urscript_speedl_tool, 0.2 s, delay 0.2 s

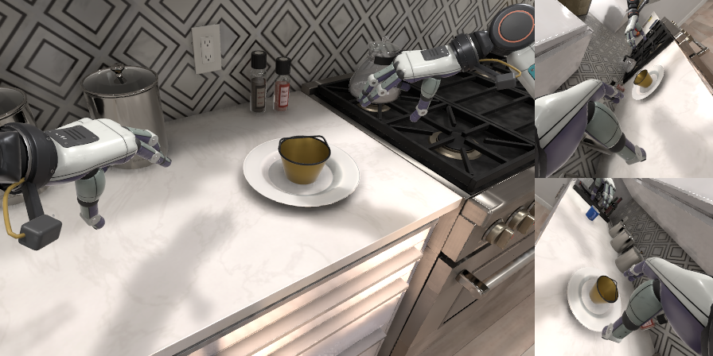R 246 313 632, -30 94 19, -95 -30 -2, 93, tips 15 -10 122, 24 103 119, 7 105 123, -9 31 78, -18 32 70. L -169 305 365, 4 92 38, -57 33 -75, 93, tips 15 10 122, 24 -103 119, 7 -105 123, -8 -31 78, -18 -32 70. Camera 520, 2 61 79, 100 -3 0

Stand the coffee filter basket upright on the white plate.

speedl(in_tool([0.000, 0.000, 0.000, 0.00, 0.00, 0.00]), a=5) # right
rq_move(0) # right
set_thumb([0.000, 0.000, 0.000]) # right
set_index([0.000, 0.000, 0.000]) # right
set_middle([0.000, 0.000, 0.000]) # right
set_ring([0.000, 0.000, 0.000]) # right
set_little([0.000, 0.000, 0.000]) # right
speedl(in_tool([0.000, 0.000, 0.000, 0.00, 0.00, 0.00]), a=5) # left
rq_move(0) # left
set_thumb([0.000, 0.000, 0.000]) # left
set_index([0.000, 0.000, 0.000]) # left
set_middle([0.000, 0.000, 0.000]) # left
set_ring([0.000, 0.000, 0.000]) # left
set_little([0.000, 0.000, 0.000]) # left
